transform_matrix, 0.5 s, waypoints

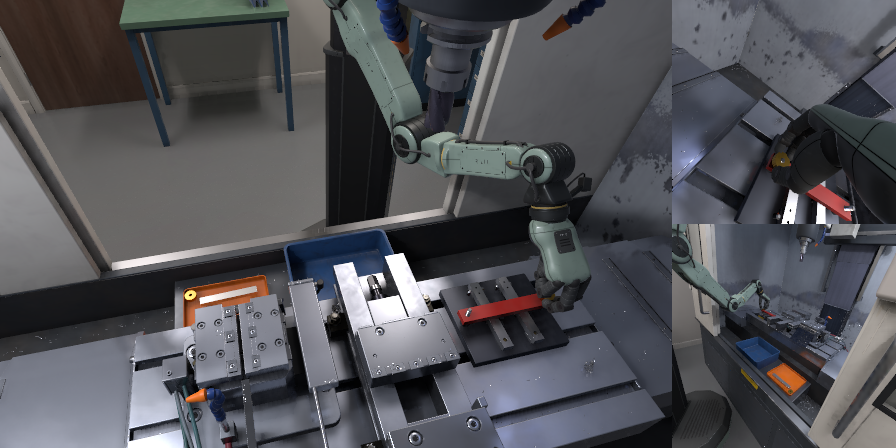R 495 616 1019, 0 0 -100, 80 60 0, 20, tips 19 36 148, 31 75 150, 7 76 150, -13 52 68. Base. Camera 1119 414 1730, -64 -26 -73, -39 92 2
matrix: -0.599 0.800 -0.003 0.495 0.800 0.599 0.004 0.616 0.005 0.000 -1.000 1.019; gripper: 0.020; thumb: 0.019 0.036 0.148; index: 0.031 0.075 0.150; middle: 0.007 0.076 0.150; ring: -0.013 0.052 0.068
base: 0.000 0.000 0.000

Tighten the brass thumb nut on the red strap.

matrix: -0.445 0.896 -0.003 0.496 0.896 0.445 0.003 0.616 0.004 -0.001 -1.000 1.019; gripper: 0.005; thumb: 0.023 0.059 0.141; index: 0.029 0.064 0.146; middle: 0.007 0.065 0.146
